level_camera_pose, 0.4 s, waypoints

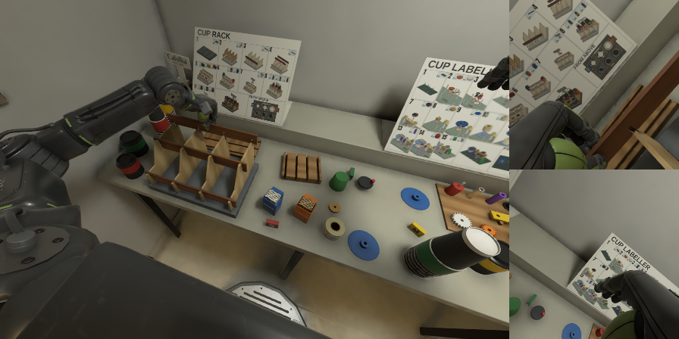R 382 170 267, 0 100 0, 34 0 94, 96, tips 15 -12 123, 21 106 124, 4 106 125, -13 107 122, -28 104 102. L -154 427 518, -8 99 7, -52 2 -85, 0, tips 16 -40 125, 21 -56 126, 4 -53 125, -12 -50 122, -27 -52 109. Base. Head 20 52. Camera 602, 0 79 61, 100 0 0
R595542317500600500534500594096t500500500i500500500m500500500r500500500l500500500 L462607379492599507448502415000t500500500i500500500m500500500r500500500l500500500 B500500500 E500500

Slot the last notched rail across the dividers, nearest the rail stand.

L462608379t496463479i498526487m500509495r501506497l500499500 E499500
